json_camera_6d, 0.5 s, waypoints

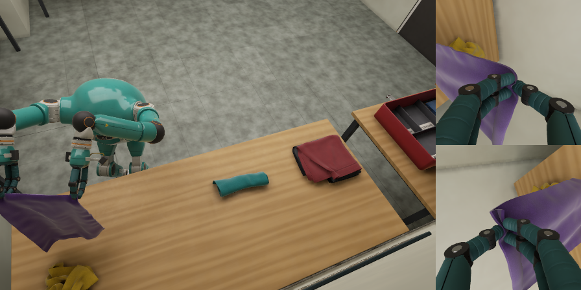R -676 150 882, 4 100 1, 4 -1 100, 0, tips 0 -15 146, 12 1 145, -12 0 146. L -459 158 898, -11 99 -1, 19 1 -98, 0, tips 0 14 144, 12 0 145, -12 -2 146. Base. Camera 2130, 8 -55 -83
{"right": {"position": [-0.676, 0.150, 0.882], "rotation": [-0.998, 0.041, 0.043, 0.043, -0.007, 0.999], "gripper": 0.000, "thumb": [0.000, -0.015, 0.146], "index": [0.012, 0.001, 0.145], "middle": [-0.012, 0.000, 0.146]}, "left": {"position": [-0.459, 0.158, 0.898], "rotation": [0.975, 0.111, 0.190, 0.190, 0.009, -0.982], "gripper": 0.000, "thumb": [0.000, 0.014, 0.144], "index": [0.012, 0.000, 0.145], "middle": [-0.012, -0.002, 0.146]}, "base": [0.000, 0.000, 0.000]}

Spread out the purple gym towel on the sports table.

{"right": {"position": [-0.674, 0.144, 0.836], "rotation": [-0.998, 0.051, 0.032, 0.037, 0.093, 0.995], "gripper": 0.000, "thumb": [0.000, -0.001, 0.140], "index": [0.012, -0.006, 0.142], "middle": [-0.012, -0.010, 0.142]}, "left": {"position": [-0.456, 0.149, 0.852], "rotation": [0.975, 0.095, 0.201, 0.210, -0.089, -0.974], "gripper": 0.000, "thumb": [0.000, 0.004, 0.140], "index": [0.012, 0.006, 0.141], "middle": [-0.012, 0.006, 0.142]}, "base": [0.000, 0.000, 0.000]}
